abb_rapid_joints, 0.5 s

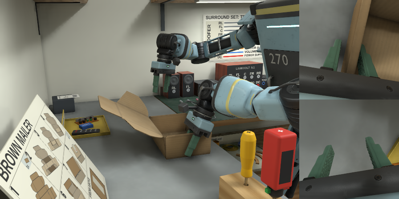R joints 67 58 -45 112 -111 97 -78, 467 -335 979, 17 2 -99, 85 51 16, 59. L joints 78 16 -88 96 37 -82 80, 488 12 843, 42 -2 -91, -4 -100 0, 29. Torso joints 479. Base. Camera 819 807 1230, -25 -94 -24, -96 26 -3
T_ROB_R: MoveAbsJ [66.5,58.3,-45.4,111.9,-111.2,97.3,-78.2], vmax, fine, tool0;
T_ROB_R: g_MoveTo 58.8;
T_ROB_L: MoveAbsJ [77.6,15.6,-87.7,95.6,37.3,-82.3,80.3], vmax, fine, tool0;
T_ROB_L: g_MoveTo 28.8;
Set_torso [478.5];
Set_base [0.0,0.0,0.0];

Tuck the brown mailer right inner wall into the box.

T_ROB_R: MoveAbsJ [63.5,61.9,-40.1,107.9,-109.5,96.2,-66.4], vmax, fine, tool0;
T_ROB_R: g_MoveTo 63.8;
T_ROB_L: MoveAbsJ [78.4,15.7,-88.8,95.6,37.6,-81.7,81.1], vmax, fine, tool0;
Set_torso [477.6];
Set_base [-0.1,0.0,0.0];
